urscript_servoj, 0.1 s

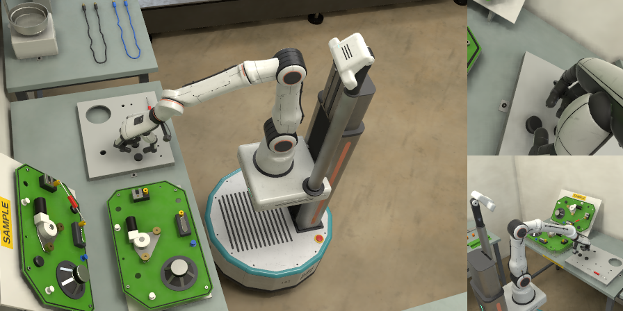R joints 7 -1 119 -14 30 3, 604 -60 35, 0 1 -100, 98 -22 -1, 24, tips 24 35 154, 24 98 156, 9 62 105, -14 57 93, -30 55 84. Torso joints 331. Base. Camera 689 1105 1601, -23 -55 -80, -96 26 9
servoj([0.1285, -0.0236, 2.0747, -0.2509, 0.5256, 0.0515])
rq_move(211)
set_thumb([0.024, 0.035, 0.154])
set_index([0.024, 0.098, 0.156])
set_middle([0.009, 0.062, 0.105])
set_ring([-0.014, 0.057, 0.093])
set_little([-0.030, 0.055, 0.084])
set_torso([0.331])
set_base([0.000, 0.000, 0.0000])

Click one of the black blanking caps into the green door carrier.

servoj([0.1184, -0.0282, 2.0828, -0.2911, 0.5171, 0.1033])
set_base([0.000, 0.000, 0.0005])
